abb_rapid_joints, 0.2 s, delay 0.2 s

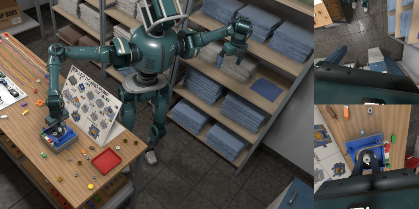R joints 95 114 -108 102 -95 77 -36, 222 -596 983, 0 0 -100, 42 -91 0, 21. L joints 141 42 -103 86 127 -114 48, 397 233 1390, 0 0 -100, 0 100 0, 110. Torso joints 500. Base. Camera 1213 -626 2206, -59 36 -72, 40 91 12
T_ROB_R: MoveAbsJ [94.9,114.2,-108.1,102.2,-95.2,77.3,-36.2], vmax, fine, tool0;
T_ROB_R: g_MoveTo 21.2;
T_ROB_L: MoveAbsJ [141.3,41.7,-102.6,85.6,127.5,-114.5,48.0], vmax, fine, tool0;
T_ROB_L: g_MoveTo 110.0;
Set_torso [499.8];
Set_base [0.0,0.0,0.0];

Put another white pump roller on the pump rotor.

T_ROB_R: MoveAbsJ [94.1,113.8,-110.2,101.9,-95.2,74.6,-36.0], vmax, fine, tool0;
T_ROB_R: g_MoveTo 11.5;
Set_base [-0.1,-0.1,0.0];
